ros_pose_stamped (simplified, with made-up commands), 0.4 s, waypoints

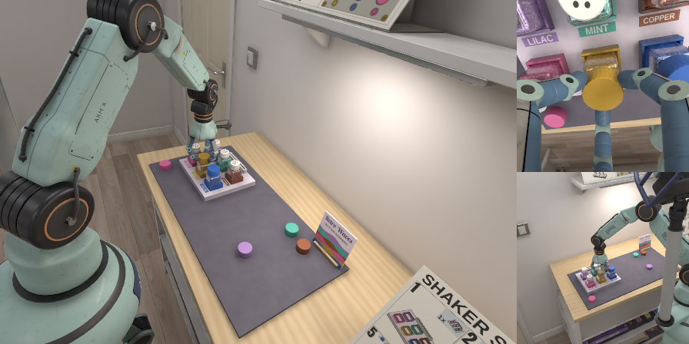R 426 294 109, 0 0 -100, -64 -77 0, 36, tips 0 -25 146, 22 12 146, -23 13 145. Base. Camera 89 -485 685, 49 64 -60, 84 -54 10
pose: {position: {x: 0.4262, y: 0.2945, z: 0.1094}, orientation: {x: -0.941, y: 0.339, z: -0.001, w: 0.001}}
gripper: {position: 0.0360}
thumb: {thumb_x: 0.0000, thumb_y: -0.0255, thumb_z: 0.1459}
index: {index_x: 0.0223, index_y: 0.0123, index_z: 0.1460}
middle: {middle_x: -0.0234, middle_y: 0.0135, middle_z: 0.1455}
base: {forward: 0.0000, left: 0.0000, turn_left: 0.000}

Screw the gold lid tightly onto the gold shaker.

pose: {position: {x: 0.4245, y: 0.2947, z: 0.1070}, orientation: {x: -0.945, y: 0.328, z: 0.000, w: -0.002}}
gripper: {position: 0.0228}
thumb: {thumb_x: 0.0000, thumb_y: -0.0265, thumb_z: 0.1458}
index: {index_x: 0.0234, index_y: 0.0123, index_z: 0.1460}
middle: {middle_x: -0.0244, middle_y: 0.0134, middle_z: 0.1454}
base: {forward: 0.0001, left: 0.0001, turn_left: 0.000}
